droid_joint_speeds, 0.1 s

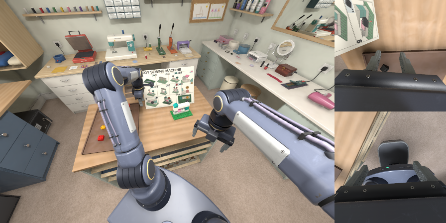R joints -78 24 -36 99 -1 75 44, 307 29 263, 0 0 -100, 0 -100 0, 110. L joints 35 25 -4 80 -16 64 -86, 414 530 129, 0 -1 -100, -81 -58 1, 45. Torso joints 530. Base. Camera 36 46 691, 54 37 -75, 57 -82 0

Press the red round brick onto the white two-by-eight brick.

[0.00, 0.00, 0.00, 0.00, 0.00, 0.00, 0.00, 0.00, 0.52, 0.28, 0.04, -0.51, 0.16, 0.11, -0.88, 0.59, 0.000, 0.000, 0.000, 0.00]
